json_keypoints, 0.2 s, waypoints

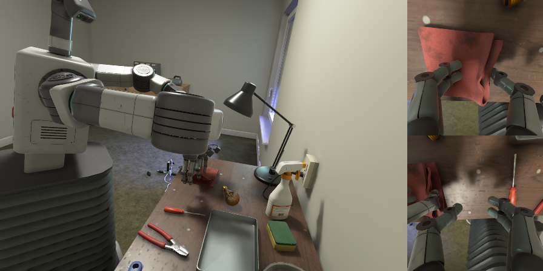R 438 -268 853, 1 0 -100, -72 -69 -1, 46, tips 0 -32 145, 12 31 146, -12 31 146. L 542 -189 803, 5 -5 -100, -72 -70 0, 48, tips 0 33 145, 12 -32 146, -12 -32 146. Camera 49 -885 1297, 54 77 -35, 83 -54 9
{"right": {"points": [437.5, -268.5, 973.2, 461.8, -245.5, 853.3, 414.6, -291.1, 853.0], "thumb": [0.0, -32.0, 145.3], "index": [11.5, 30.9, 146.5], "middle": [-11.5, 30.6, 146.4]}, "left": {"points": [536.5, -182.4, 922.8, 517.9, -212.4, 803.1, 566.8, -164.8, 803.1], "thumb": [0.0, 33.1, 145.3], "index": [11.5, -32.4, 146.4], "middle": [-11.5, -32.2, 146.3]}}

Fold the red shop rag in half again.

{"right": {"points": [437.7, -268.5, 973.1, 461.8, -245.7, 853.3, 414.7, -290.9, 853.0], "thumb": [0.0, -31.8, 145.3], "index": [11.5, 31.4, 146.4], "middle": [-11.5, 31.1, 146.6]}, "left": {"points": [529.4, -189.7, 922.1, 510.9, -219.6, 802.4, 559.6, -172.3, 802.4], "thumb": [0.0, 33.0, 145.4], "index": [11.5, -32.7, 146.5], "middle": [-11.5, -32.0, 146.4]}}
